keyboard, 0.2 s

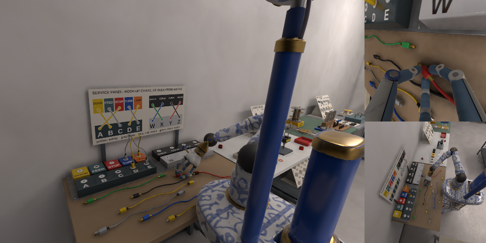R 20 591 925, -62 77 -15, 75 64 19, 18, tips 0 -16 147, 15 8 147, -15 9 146. Base. Camera 611, 2 30 95, 100 -6 0

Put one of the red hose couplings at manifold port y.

> x8 thumb 0 3 0 index -2 -1 0 middle 1 -1 0
